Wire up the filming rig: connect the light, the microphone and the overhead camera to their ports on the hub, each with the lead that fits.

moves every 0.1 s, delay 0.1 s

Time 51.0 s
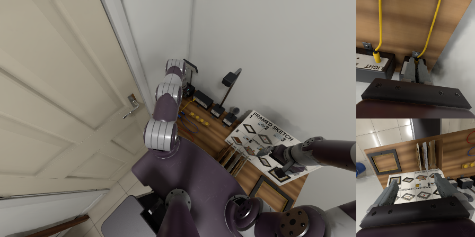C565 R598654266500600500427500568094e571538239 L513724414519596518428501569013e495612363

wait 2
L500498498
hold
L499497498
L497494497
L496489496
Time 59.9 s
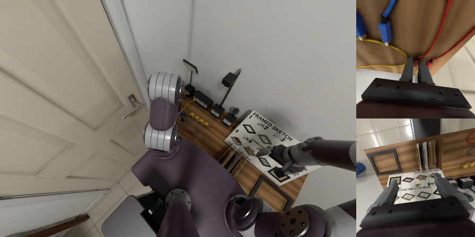C564 R598655266500600500427500568094e571539240 L477733367469590530430499429017e492613337

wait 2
L500500499
L501500498
L502500498
hold
L501500498
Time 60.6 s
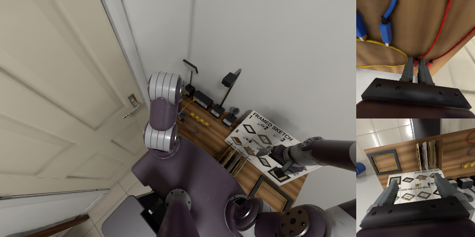C564 R598655266500600500427500568094e572539240 L477733367469590530430499429017e493613336

L501500498500500499484
hold
hold
hold
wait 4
L500493499500501500500
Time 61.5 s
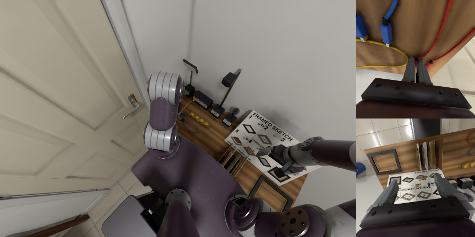C564 R598655266500600500427500568094e571539240 L478734367470591530430500428011e493613336

L501486499500502500500
L502479498500503500500
Re500501500 L504474497500504501500e503474501
L506468497500505501500
L508465497500506500500
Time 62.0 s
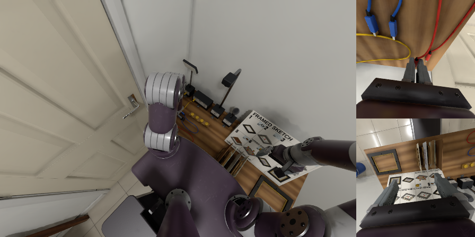C564 R598655266500600500427500568094e571539240 L479723366471590532426500433011e493605335

L510467497499506500500
L511471497499507500500
L513475497500510500500
L516477496500513500500
L521478494500514500500
